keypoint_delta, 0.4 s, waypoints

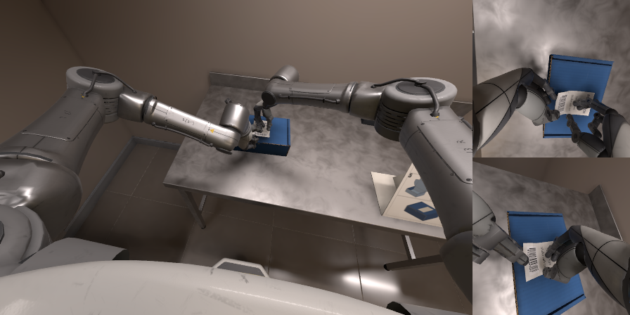R 125 579 578, 21 94 -26, -59 33 74, 22, tips 15 32 134, 26 69 136, 7 70 136, -11 43 72. L 85 562 516, 71 44 55, 42 -89 18, 22, tips 15 -32 135, 26 -70 135, 6 -70 136, -11 -43 71. Base. Camera 677, 0 81 58, 100 0 0

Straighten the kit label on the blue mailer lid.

R501508499505497493500502499t500499499i501505501m500500500r500500499 L499499495499505498503497500t500500500i500500500m500500500r500500500 B500500500
